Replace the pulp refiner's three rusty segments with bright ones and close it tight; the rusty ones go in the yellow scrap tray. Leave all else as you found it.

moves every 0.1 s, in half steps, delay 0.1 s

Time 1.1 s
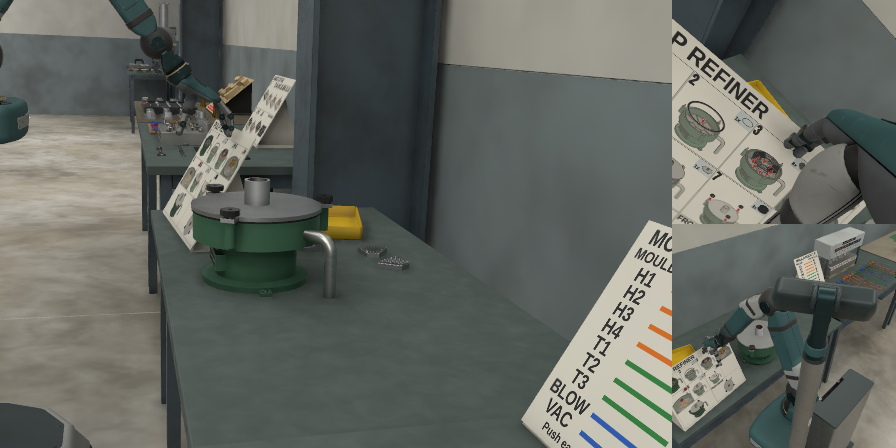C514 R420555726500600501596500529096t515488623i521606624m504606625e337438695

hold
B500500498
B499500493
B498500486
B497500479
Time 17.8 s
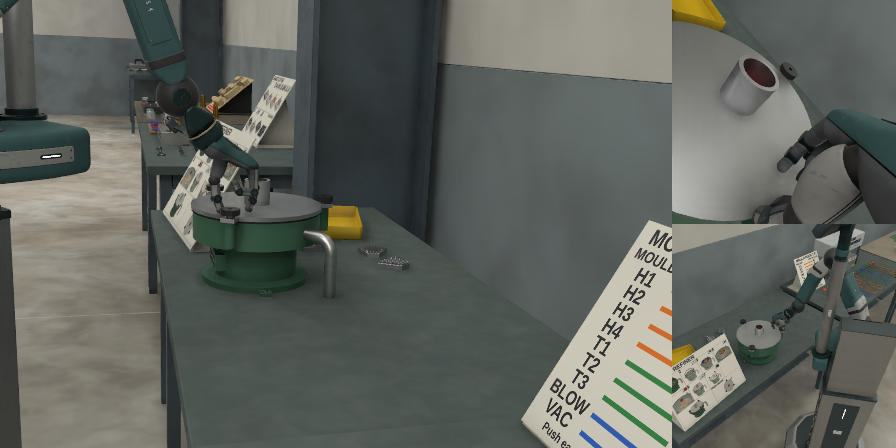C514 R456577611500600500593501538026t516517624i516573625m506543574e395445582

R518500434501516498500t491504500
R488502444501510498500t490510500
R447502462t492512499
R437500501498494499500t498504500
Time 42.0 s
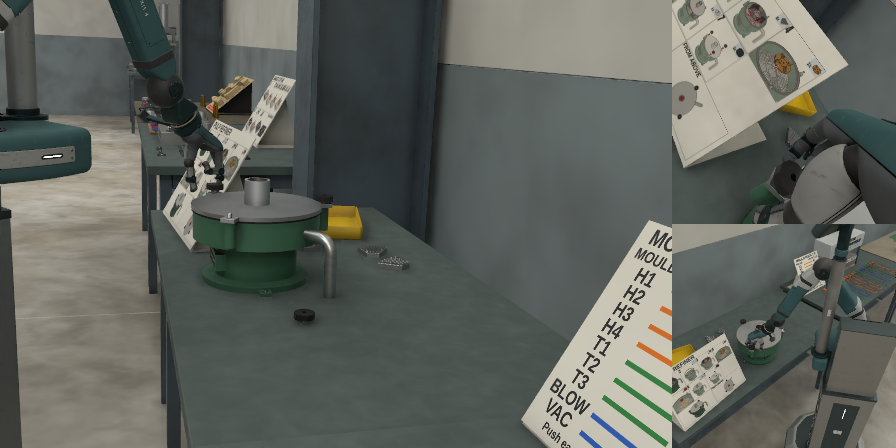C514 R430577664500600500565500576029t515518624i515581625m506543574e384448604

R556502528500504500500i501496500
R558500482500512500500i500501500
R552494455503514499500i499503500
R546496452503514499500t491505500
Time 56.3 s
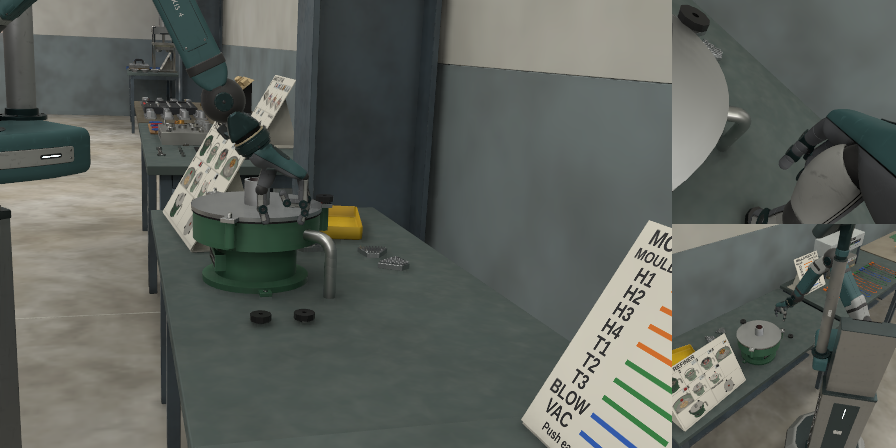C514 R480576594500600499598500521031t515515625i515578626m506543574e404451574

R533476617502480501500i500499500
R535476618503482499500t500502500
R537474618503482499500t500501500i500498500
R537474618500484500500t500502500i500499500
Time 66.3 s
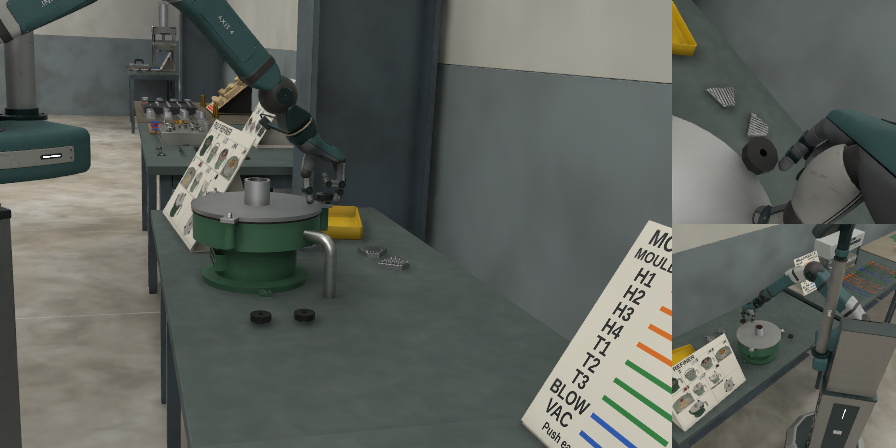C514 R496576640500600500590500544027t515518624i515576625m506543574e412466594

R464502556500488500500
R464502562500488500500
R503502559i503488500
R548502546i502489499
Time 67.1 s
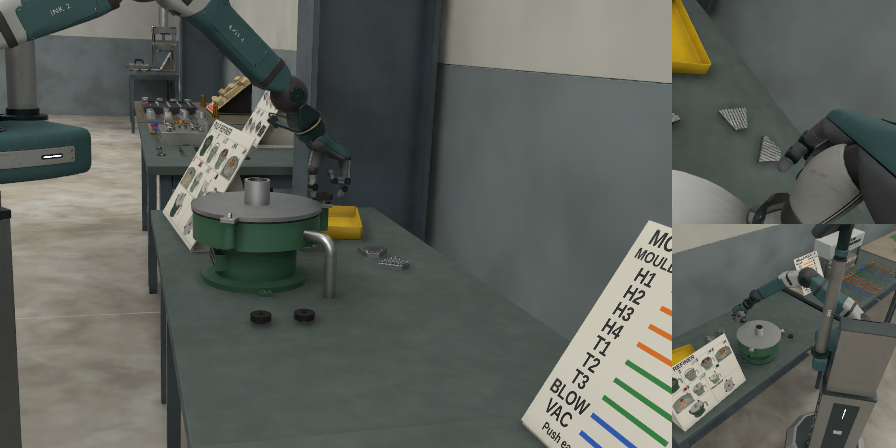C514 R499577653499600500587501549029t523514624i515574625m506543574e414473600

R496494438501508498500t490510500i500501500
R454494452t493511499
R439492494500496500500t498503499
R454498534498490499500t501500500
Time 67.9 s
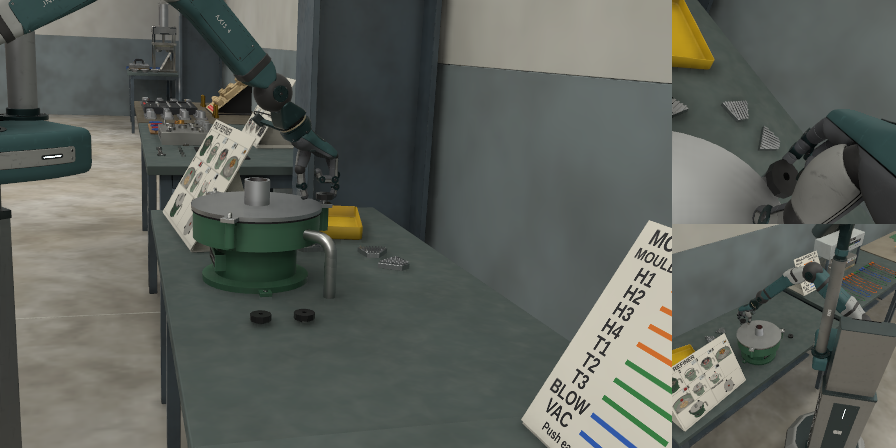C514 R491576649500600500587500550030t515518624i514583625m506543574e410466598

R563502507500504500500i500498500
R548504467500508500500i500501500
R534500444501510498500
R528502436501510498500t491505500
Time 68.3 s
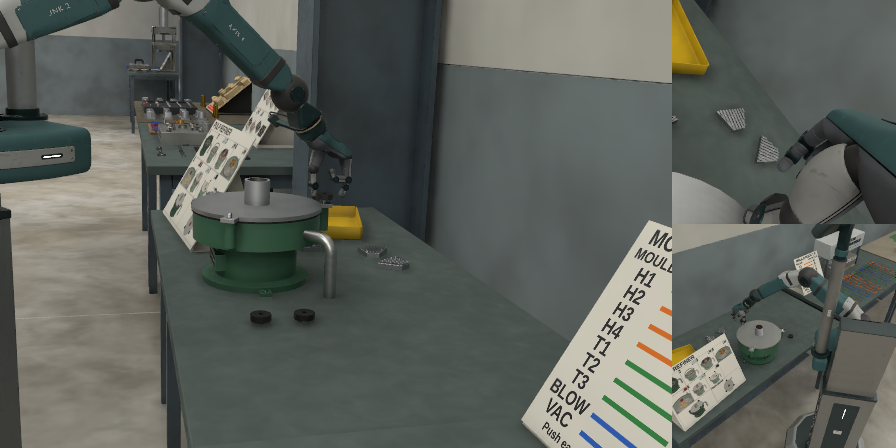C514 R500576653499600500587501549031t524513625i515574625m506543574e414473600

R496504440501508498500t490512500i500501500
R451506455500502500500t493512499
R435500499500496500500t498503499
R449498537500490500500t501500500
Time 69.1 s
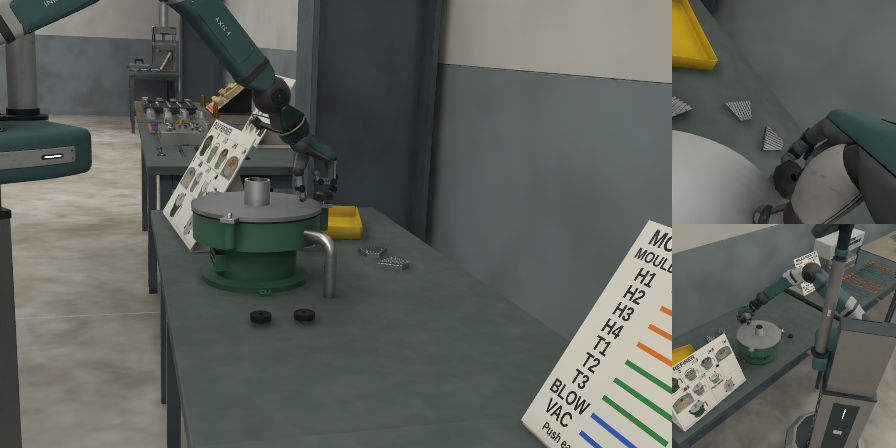C514 R491577650500600500586500550029t515518624i515580625m506543574e410467598

R561500506500504500500i500499500
R546500466500508500500
R535498442501510498500i500502500
R534502439501512498500t493504500
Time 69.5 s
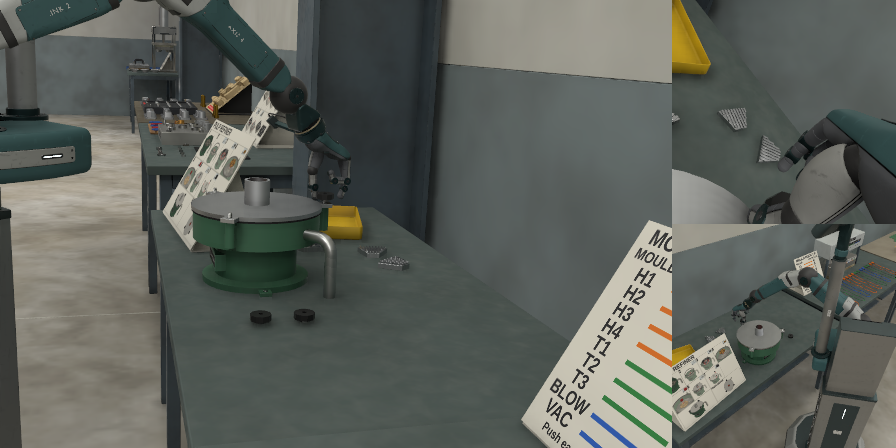C514 R499577653499600500587501549030t522514624i515575625m506543574e414473600

R512502455504512501500t492512500
R475502478506510502500t497511500
R459494504510510503500t500503500
R467494525511510505500t501499500
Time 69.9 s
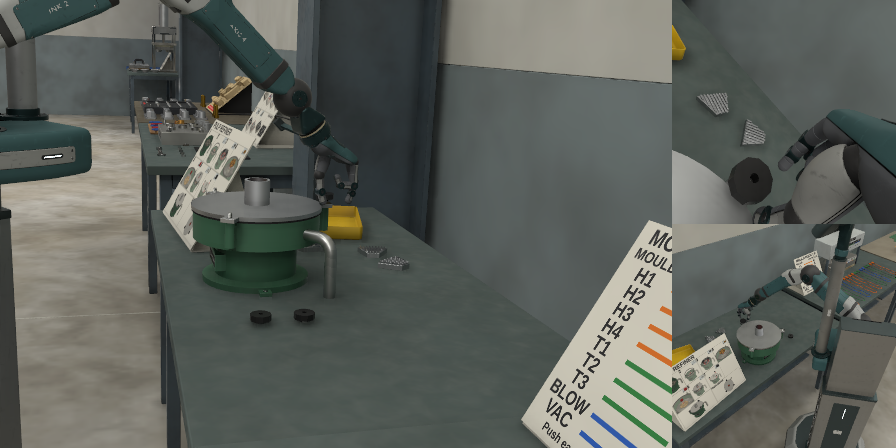C514 R501577644499600502591500542026t514519624i515575625m506543574e414471596

R486500525507508504500
hold
hold
R498498499500500500500
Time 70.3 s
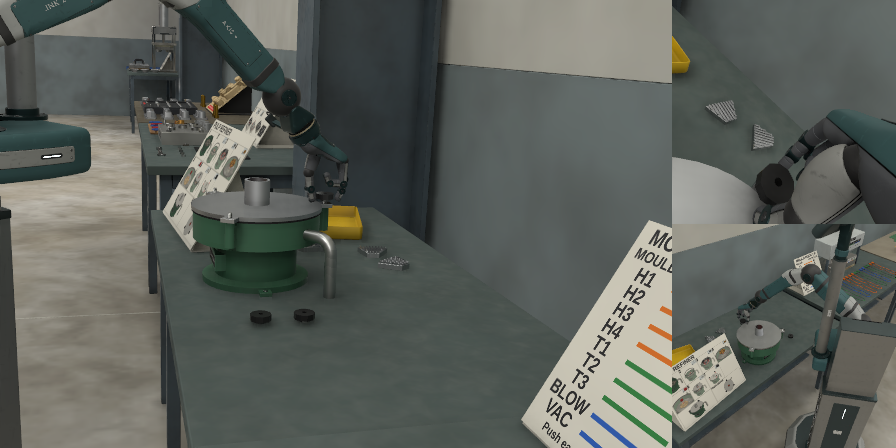C514 R497577648497600508593500537026t514518624i515575625m506543574e412469597

hold
R500498500502502501500
R501498498504506501500
R501498498506508502500
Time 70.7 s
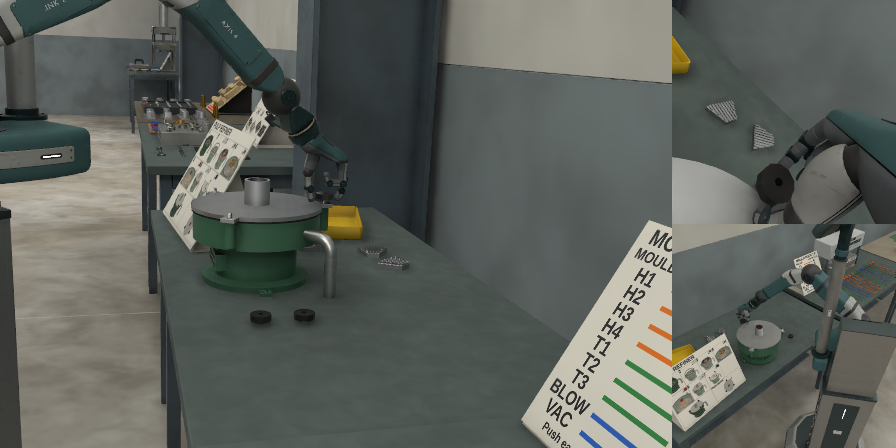C514 R497577648497600508593500537026t514518624i515575625m506543574e412469597

R500500500506508502500t501505500i500496500
hold
Rt501505500i500495500
Rt500504500i500496500
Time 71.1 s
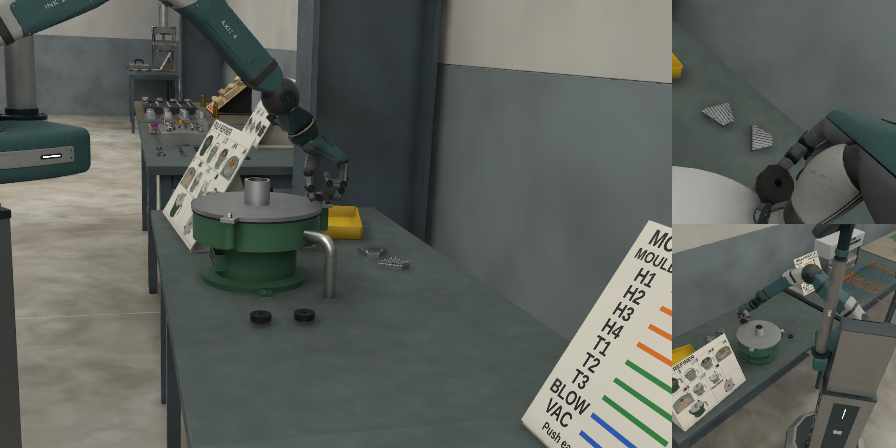C514 R497577648496599512595500532022t515521624i515573625m506543574e412469597

Rt500499500i500496500
Rt500505499i500496499
Rt501514497i501487497m500500497
Rt502523494i503480494
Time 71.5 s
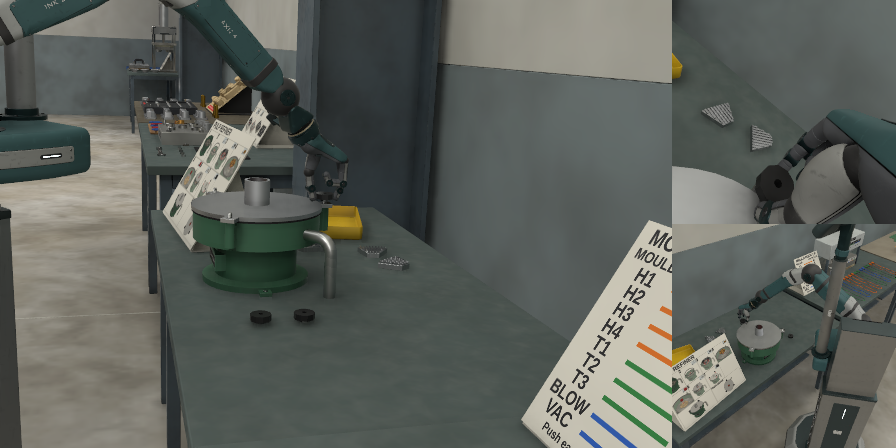C514 R497577648496599512595500532020t515522625i515570625m506543574e412469597

Rt502523493i503479493m500500497
R500498500496494499500t502524493i503477493m500500497
R501498503491486495500m500500497
R499498504484474491500i503478493m500500497
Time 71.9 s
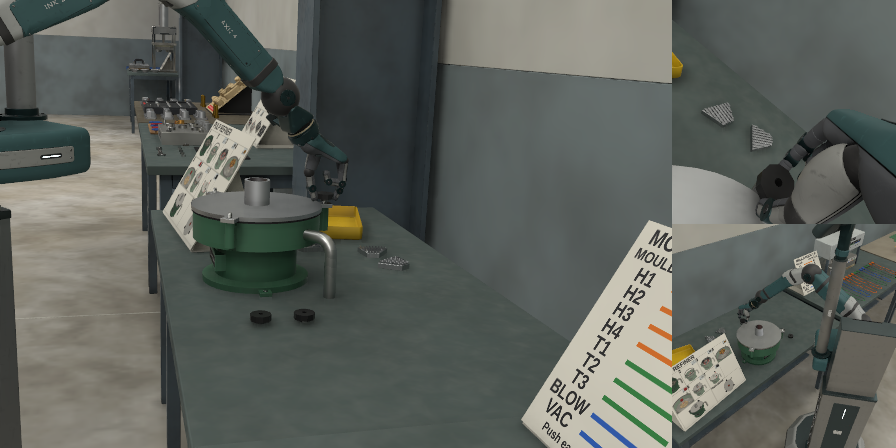C514 R497577648496599511594500533017t516525624i515569625m507543570e412469597

R499498504480468490500m500500497
R499496504481470492500
R499492504485478493500t501524493m500500497
R499482502495490496500
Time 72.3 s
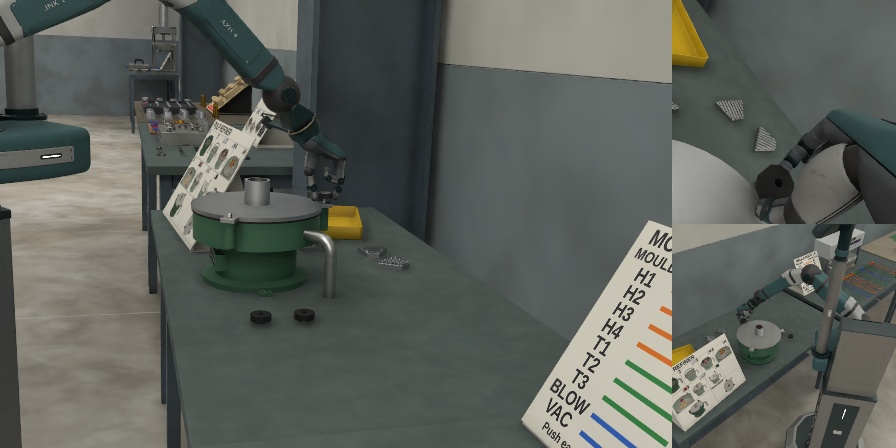C514 R497576648501600498586500551017t516524624i515569625m507543566e412469598

R500474500502502501500
R501470496507512504500m500501498
R501472496508514507500
R501480498505510504500
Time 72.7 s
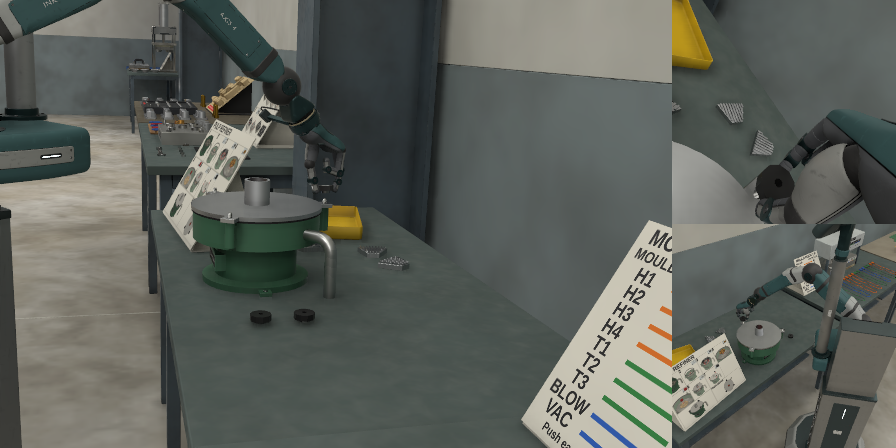C514 R497572648502600497585500552017t515524624i515569625m507544564e411467597

hold
hold
hold
R492504485500502500500
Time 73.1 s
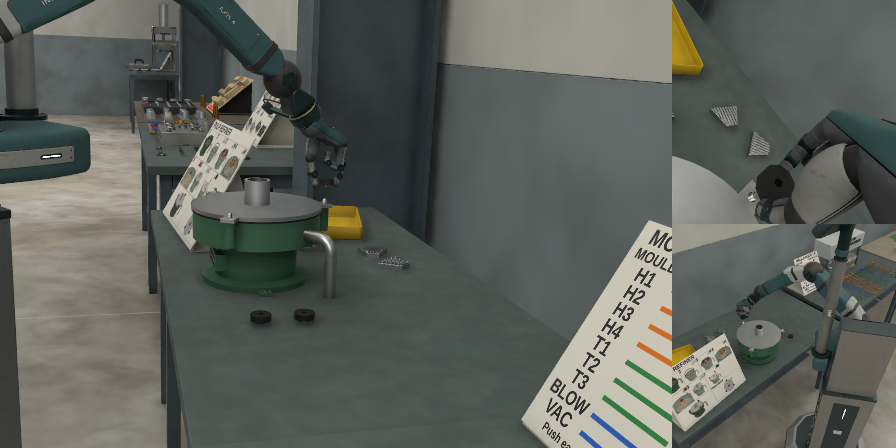C514 R497569648500600500588500548017t515524624i515569625m507544563e410466596

R482506465500504500500
R466506439500508500500
R455506417500510500500
R443504399500512500500
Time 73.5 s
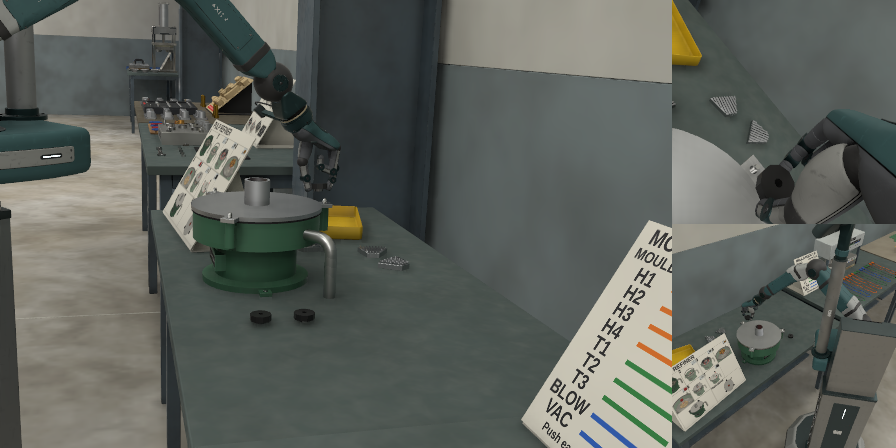C514 R492571639500600500589500545017t515524624i515569625m507544563e408462594

R436504388500514500500
R436504382499516502500
R435506379499516502500
R436506384499518502500
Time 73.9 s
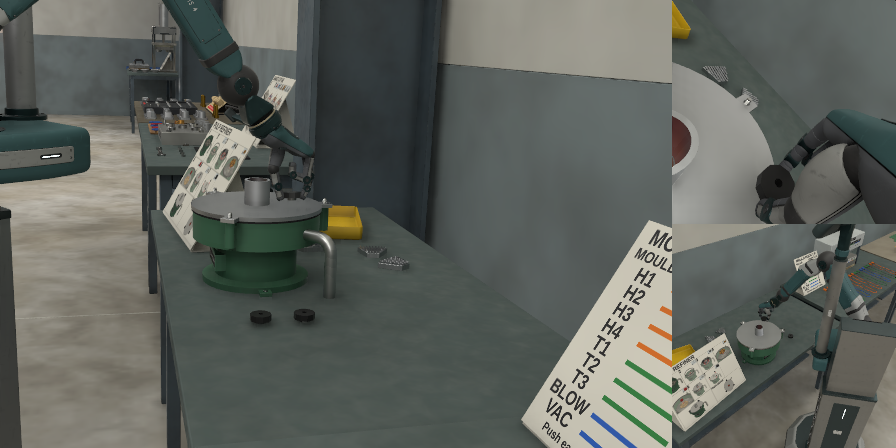C514 R479571617500600500594499535017t515524624i515569625m507544563e402452584

R434510388499518502500
R440536398499518502500
R448566411499516502500t500524493m500501500
R466600439497510501500
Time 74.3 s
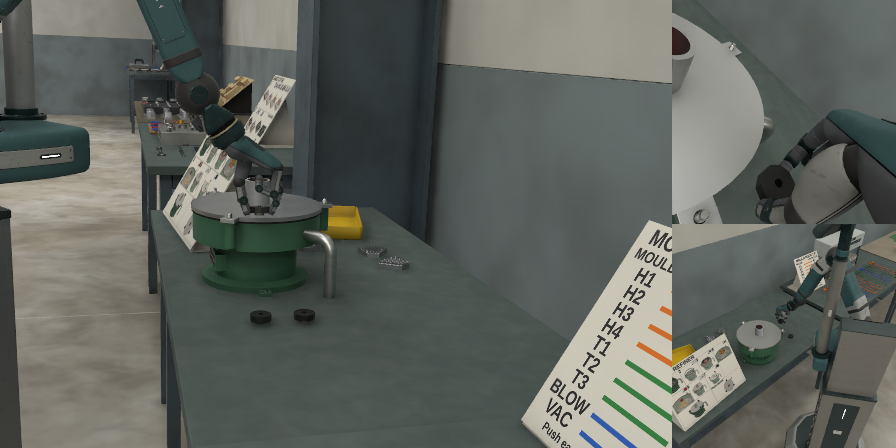C514 R466577596500600501597500523017t515524624i515569625m507545563e398446576

R483618466497506501500
R497626484
R504620493
R505604497
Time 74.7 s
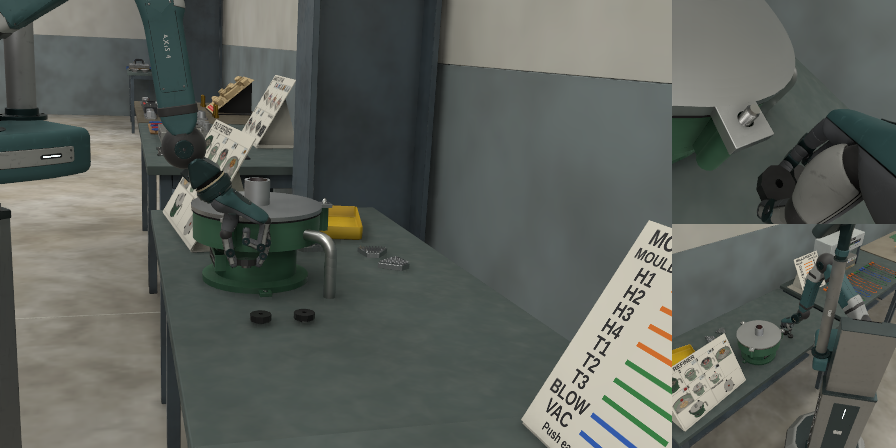C514 R463601589499600500598501519018t514525624i515569625m507545563e413460576

R503588499
R501560498
R499534497t502518495i503483495
R499514497t500506499i501494499
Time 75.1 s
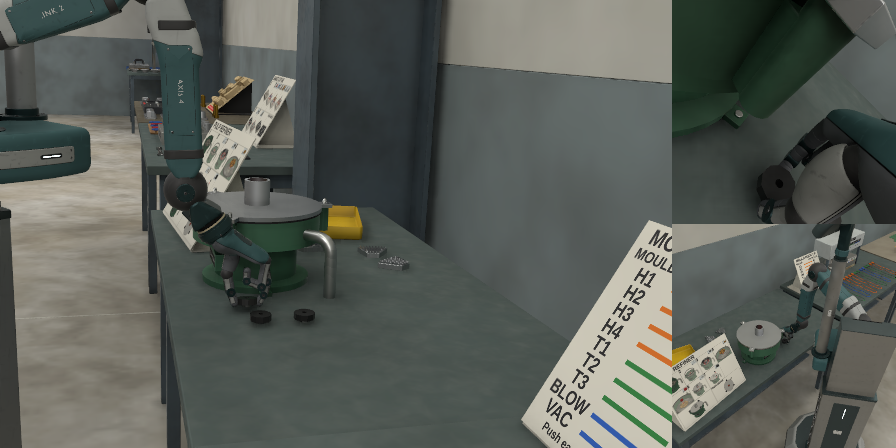C514 R463617589499600500598501519018t514525624i515569625m507545563e423476577

Rt500499500i500501500
R498504499500500500500t500497500i500503500
Rt500495500i500505500
Rt501488500i500511500m500499505
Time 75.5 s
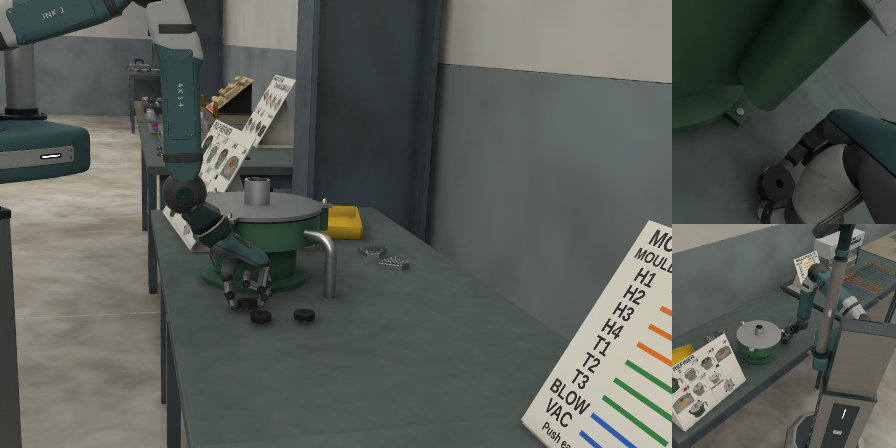C514 R463617589500600500598500519020t514523624i515571625m507545563e424477577

Rt501487500i500512500m500498507
Rt501488500i500512500m500498507
R500504500t501492500i500509500m500500506
Rt501495500m500500504
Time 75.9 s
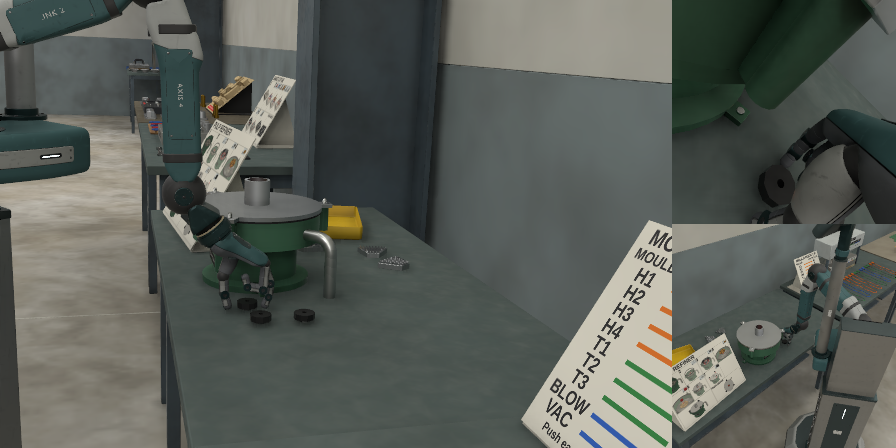C514 R463617589500600500598500519036t515511624i515581625m507543570e424477577

Rt501497500i501504501m500500503
Rt501505500i501496500
Rt501515499i501486499m500500499
Rt501524497i502477497m500500497
Rt501526496i502476497
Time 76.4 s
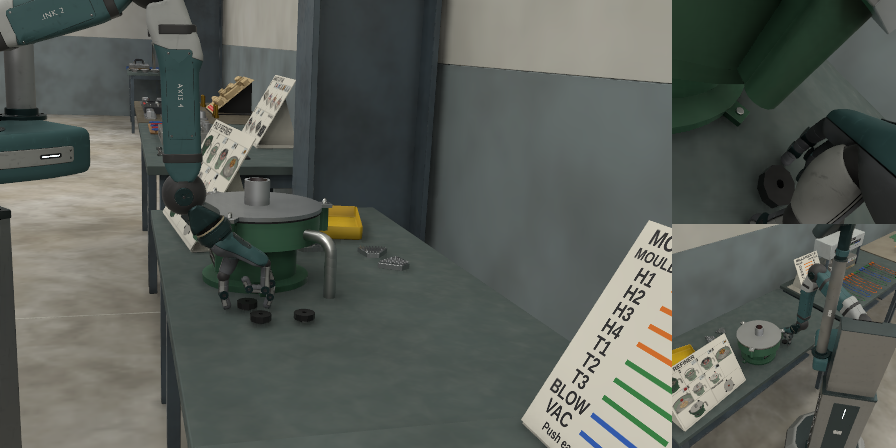C514 R463617589500600500598500519035t516512624i515581625m507543573e424477577

R500500500t501515497i501488498m500500497
R500488500t500505500i500497500m500500497
R500470500t499497501i499505501m500500497
R498444499t499496501i499505501m500500497
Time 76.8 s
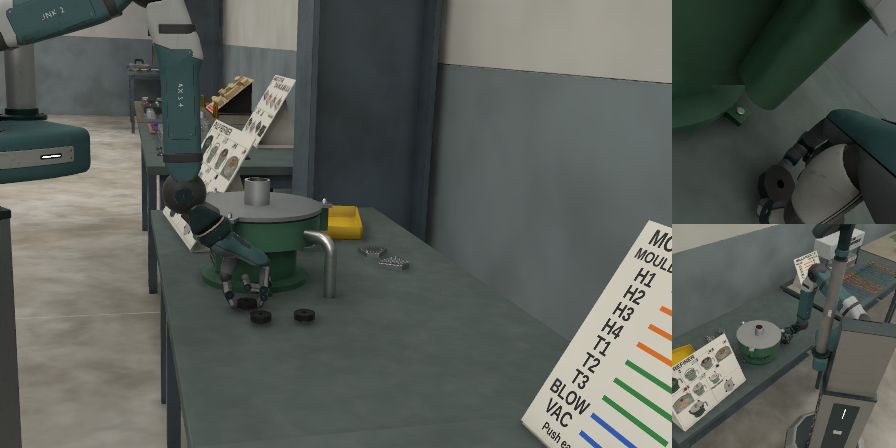C514 R463617589500600500598500519018t516524623i516570624m507543569e424477577

R498420499t500498500i500503500m500500499
R501400503i500499500m500500502
R503386509500498500500t500494500i500504500m500500505
R503384524500494500500t500490500i500508500m500500505
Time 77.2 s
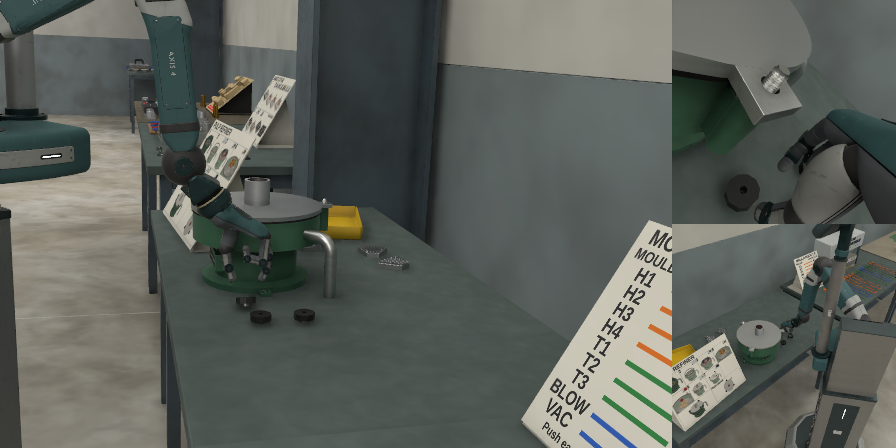C514 R463602589500600500598500519022t515521624i515574625m507543568e415463576

R502388542499490502500t500494500i500506500m500500504
R499398563499486502500t500490500i500510500
R499408579500482500500t500495500i500505500
R495426597500480500500t500488500i500511500m500500501
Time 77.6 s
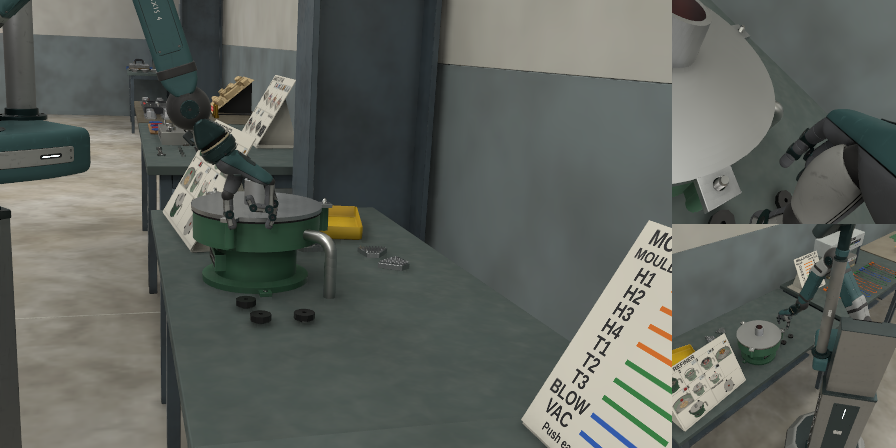C514 R464578597500600500597500526035t515512624i515582625m507543573e399447576

R493444609502478501500t500496500i500504500
R494460615500476500500t500487500i500513500
R496470616500476500500t500495500i500504500
R496476608500480500500t500487499i500511499
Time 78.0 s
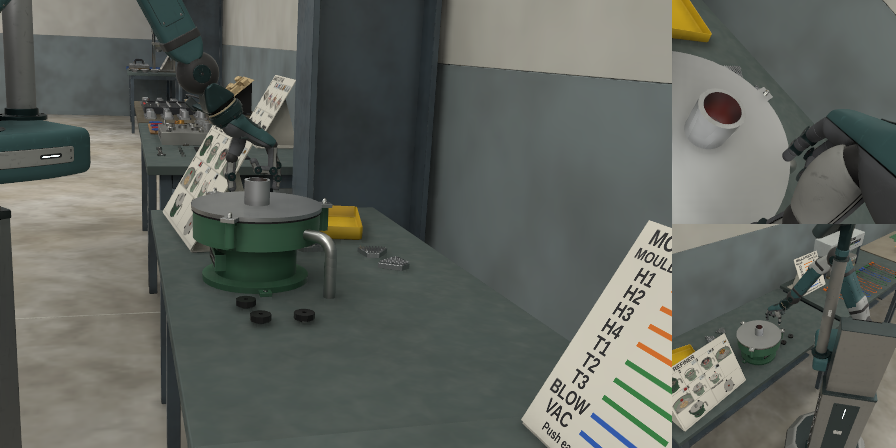C514 R463566617500600500591500541051t515502624i515593626m507543574e390442581

R496480593500484500500t500494500i500505499
R497484570500488500500t500492499i500508498
R498488547500492500500
R499494525
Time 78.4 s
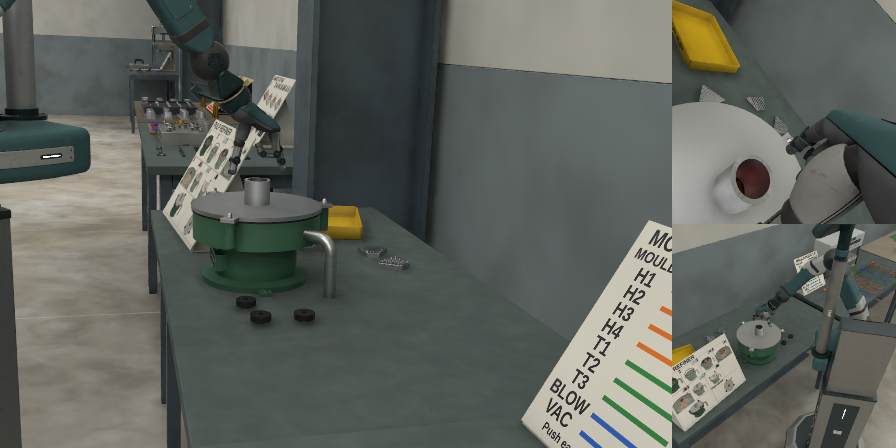C514 R463561636500600499586500552067t515490624i515602625m507543574e389443587

hold
hold
hold
hold
Ri501500500m499500503
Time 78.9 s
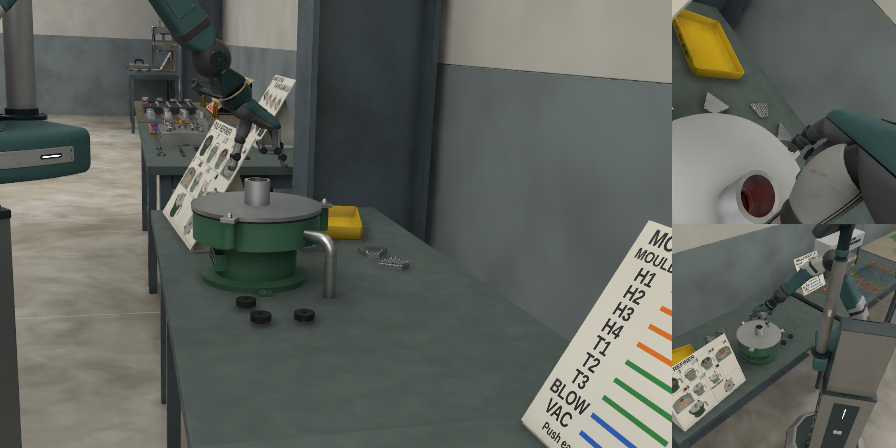C514 R463561639500600500585500553071t515488623i515605624m507543574e389444588

Ri504500501m499503520
Ri507501501m498524542
Ri507500501m500547544
R500498500500500500500m500551528
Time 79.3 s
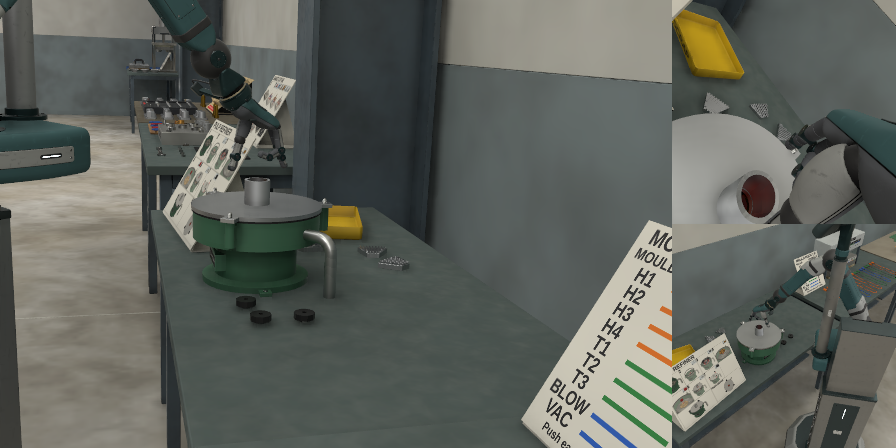C514 R463561639500600500585500553077t515488623i521606624m504554608e389444588

Ri502500500m502538508
Rm501522501
hold
R499502497t500504501i500494501m500494500
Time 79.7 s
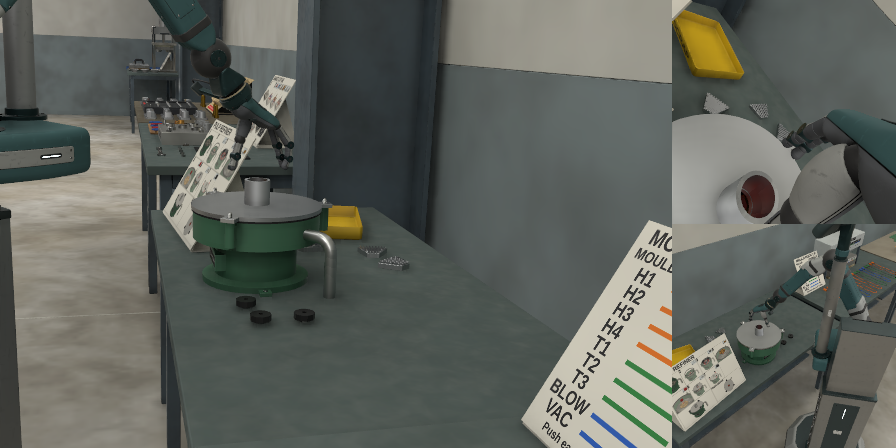C514 R463561639500600500585500553096t515488623i524606624m506604625e389444588

R499514497t500509501i500492501m500495500
R497528497i500493501m500495500
R497542497t500506500i500495500m500495500
R499548497t500503501i500498500m500497500
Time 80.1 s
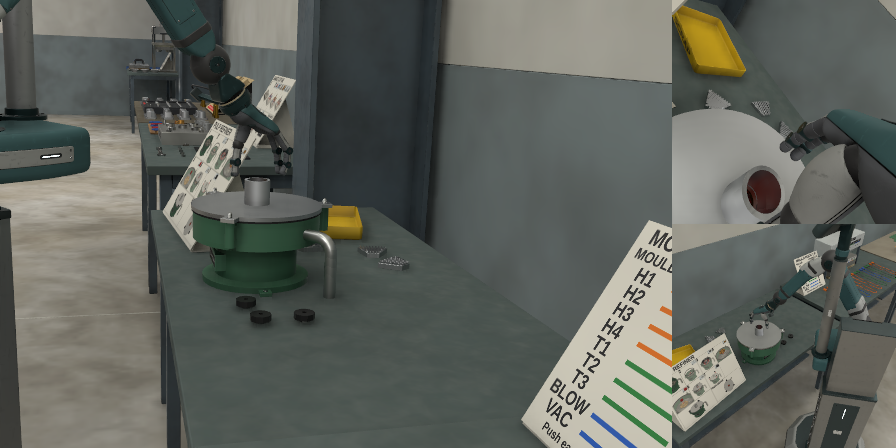C514 R462564639500600500585500553087t515497624i523598625m506599625e390445589

R499546497t500515502i500492501m500491500
R498538499t500506500i500498500m500498500
R497524501t501512500i500495501m500495500
Rt500493499i500503499m501502500
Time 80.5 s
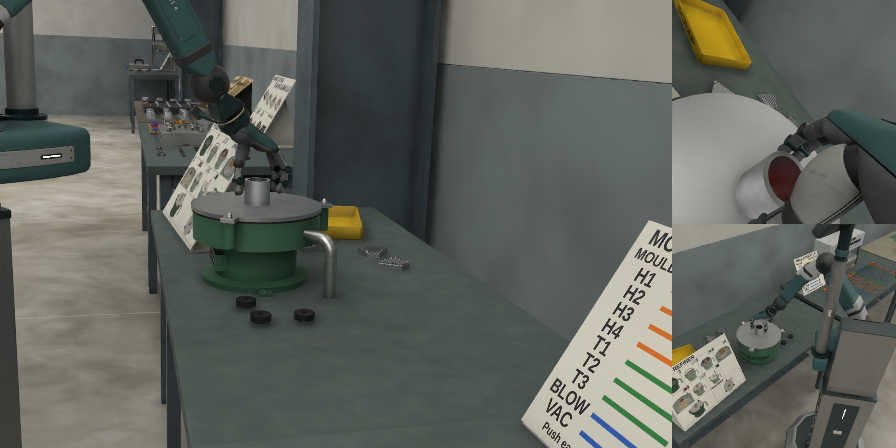C514 R462573638500600500585501553070t515507625i523592626m506592625e395449592

R500500500t500492499
Rt500499499i500499499m500495500
Rt500502499i500495500m500495500
Rt500504500i500494500m500495500
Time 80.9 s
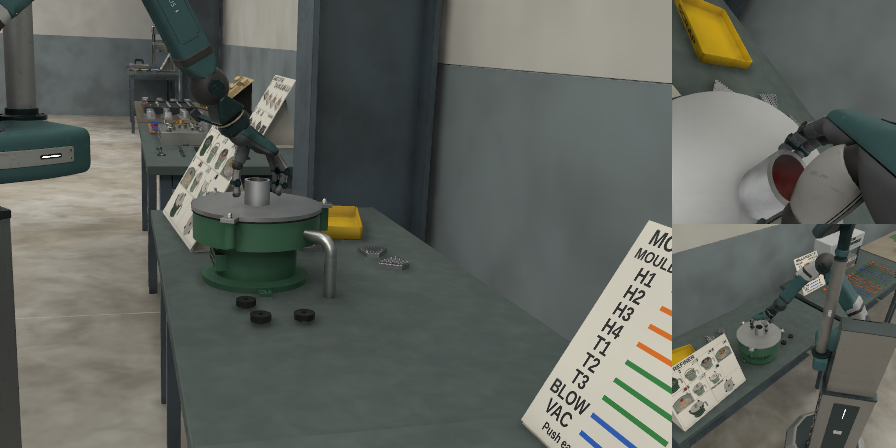C514 R462574638500600500585500553072t515504625i523592625m506590625e396450592

Rt500505500i500494500m500495500
Rt500505500i500495500m500495500
Rt500504500i500495500m500495500
Rt500504500i500495500m500495500
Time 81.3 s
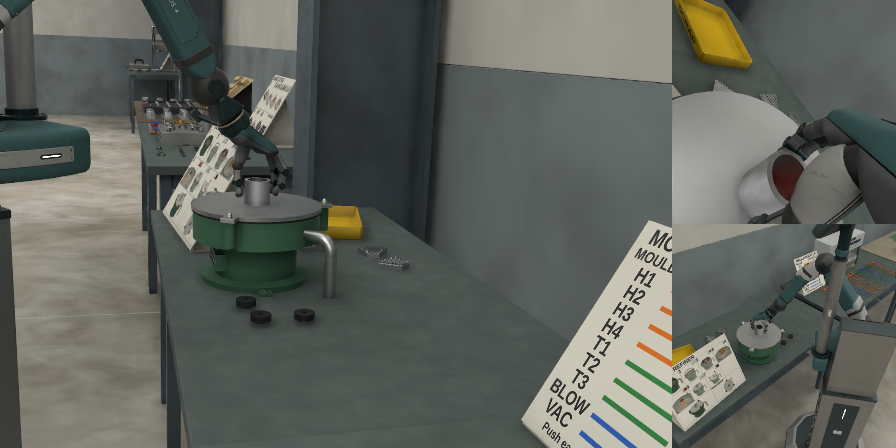C514 R462574638500600500585500553060t515509624i523585625m506584625e396450592

Rt500504500i500495500m500495500
Rt500504500i500495500m500495500
Rt500504500i500495500m500495500
Rt500504500i501500500m500499500
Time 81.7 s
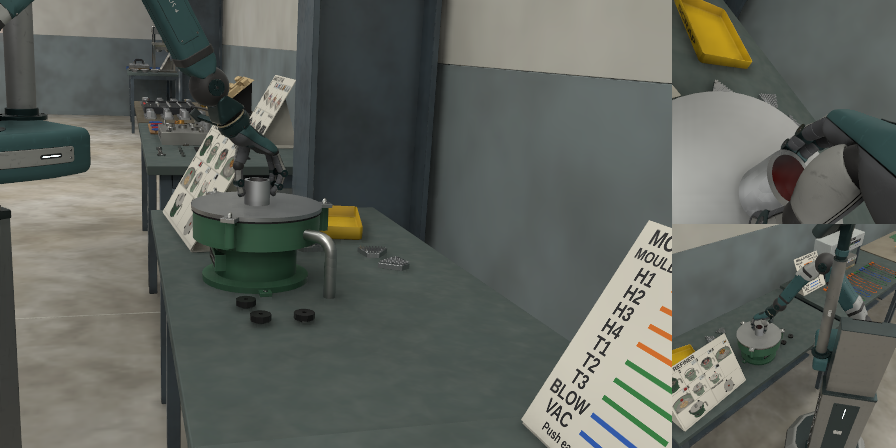C514 R462574638500600500585500553050t515514624i523579625m506578626e396450592

Rt500504500i500501500m500501500
Rt500505500i500497500m500496499
R501492498t501522495i499487498m500487496
R501482498t503537488i498478495m499478493
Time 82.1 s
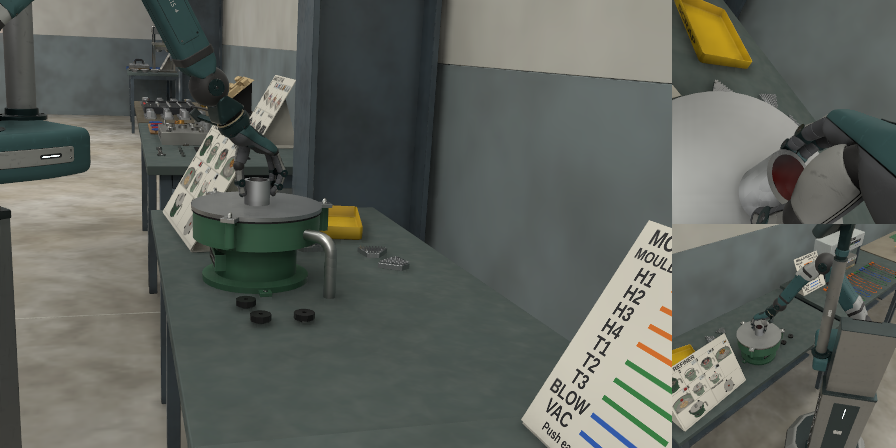C514 R462574638500600500585500553047t515517625i524579625m506578625e396450592

R498472499t504543484i498476494m499476492
R499458502t504544483i497474494m499475492
R499456502m500475491
R500454500t504545482m500476491
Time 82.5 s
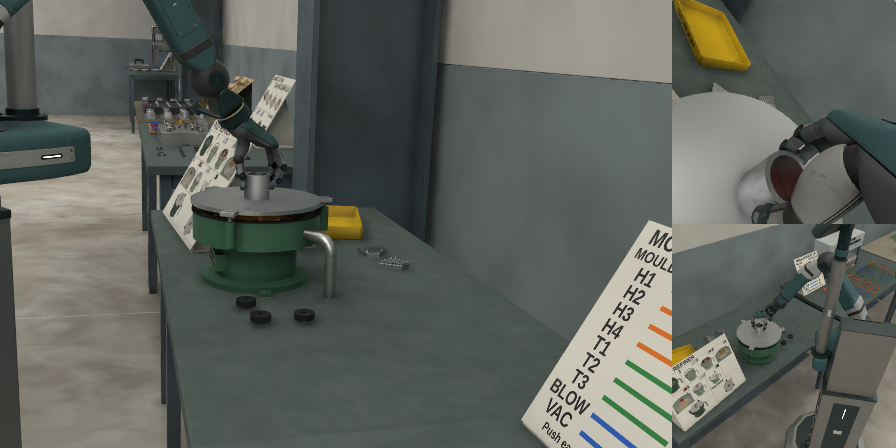C514 R462569638500600500585501553043t516518625i524576625m505575625e394448591

R499466497
R499478497
R498490499
hold
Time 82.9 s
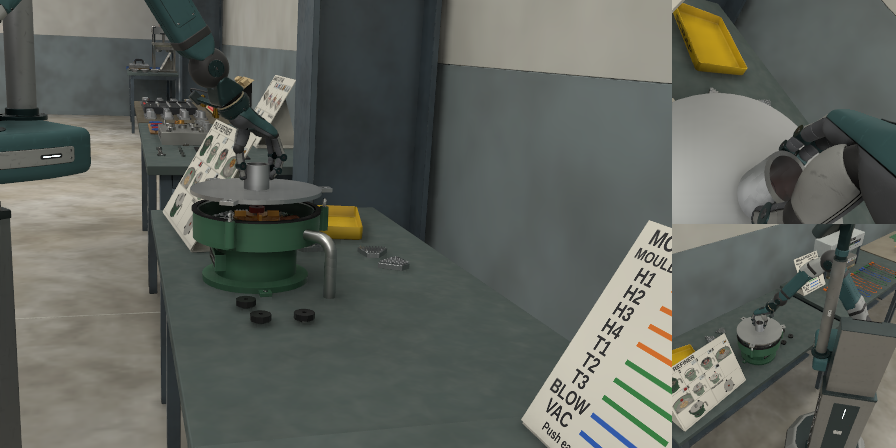C514 R462565638500600500585500553043t516518625i524576626m506575626e391445589

hold
R498480499
R501468498
R504450493500502500500
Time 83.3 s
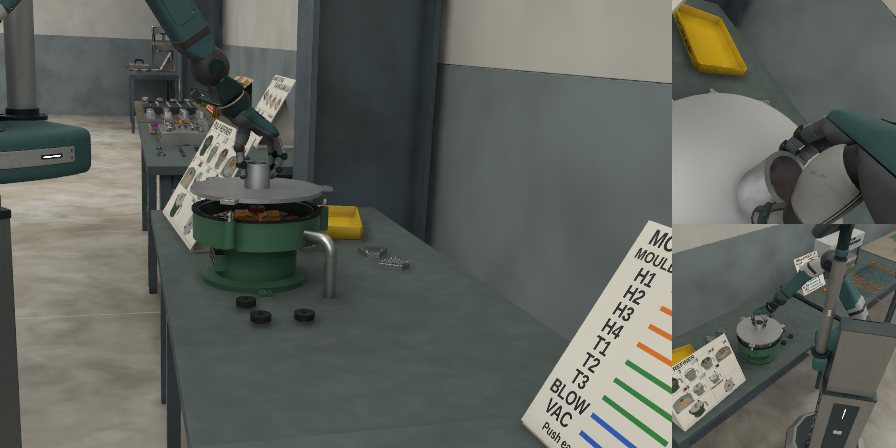C514 R462564638500600500585500553043t516518625i524576626m506575626e391445589

R510438482500504500500
R521436460500510500500
R531446434500514500500
R541468416500518500500
